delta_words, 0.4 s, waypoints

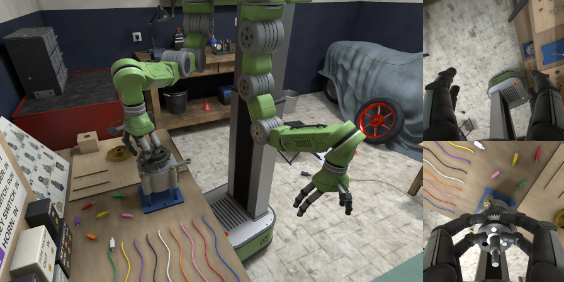R -219 441 635, 1 100 0, -79 0 62, 20, tips 19 -18 130, 18 18 130, -18 19 131, -18 -18 130. L 340 576 535, 0 100 0, -100 0 -3, 126, tips 18 74 147, 18 -74 147, -18 -74 147, -18 74 147. Base. Camera 645, 0 52 85, 100 1 0

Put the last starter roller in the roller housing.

R left 57 up 1 away 45 cw 1 open 3t500499500i500502500m500500500r500500500 L right 0 tipaway 0 B500500500
